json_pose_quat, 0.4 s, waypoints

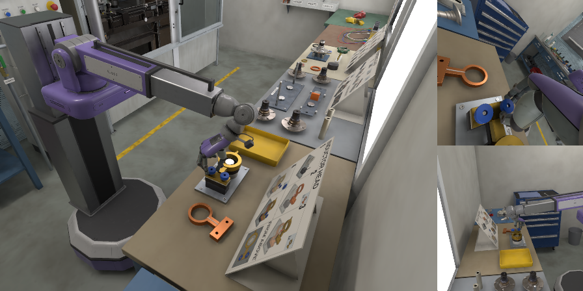R 675 -38 953, 1 0 -100, -70 -71 0, 24, tips 15 27 122, 24 66 123, 6 66 123, -8 32 78, -18 32 70. Camera 1012 -617 1594, -37 69 -62, 86 50 4
{"arm": {"position": [0.675, -0.038, 0.953], "rotation": [0.002, -0.926, 0.379, -0.002], "gripper": 0.024, "thumb": [0.015, 0.027, 0.122], "index": [0.024, 0.066, 0.123], "middle": [0.006, 0.066, 0.123], "ring": [-0.008, 0.032, 0.078], "little": [-0.018, 0.032, 0.070]}}

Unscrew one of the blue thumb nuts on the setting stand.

{"arm": {"position": [0.675, -0.038, 0.952], "rotation": [0.002, -0.999, 0.042, 0.001], "gripper": 0.007, "thumb": [0.017, 0.044, 0.116], "index": [0.022, 0.060, 0.121], "middle": [0.006, 0.060, 0.120], "ring": [-0.008, 0.030, 0.072], "little": [-0.016, 0.031, 0.064]}}
